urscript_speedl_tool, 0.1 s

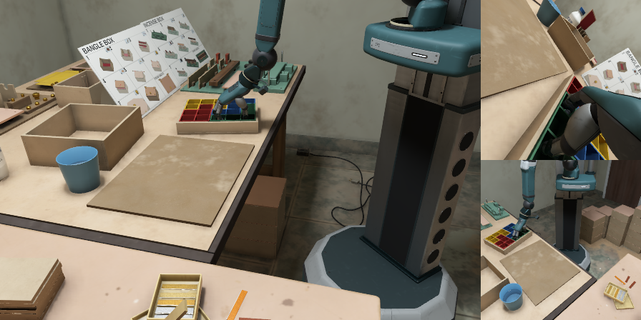R -39 520 1192, 5 99 16, -100 4 3, 60, tips 15 8 125, 21 83 126, 4 83 126. Base. Camera 555, -1 49 87, 100 3 0

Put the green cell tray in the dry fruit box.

speedl(in_tool([0.000, 0.000, 0.000, 0.00, 0.00, 0.00]), a=5)
rq_move(76)
set_thumb([0.000, 0.000, 0.000])
set_index([0.000, 0.000, 0.000])
set_middle([0.000, 0.000, 0.000])
set_base([0.000, 0.000, 0.00])
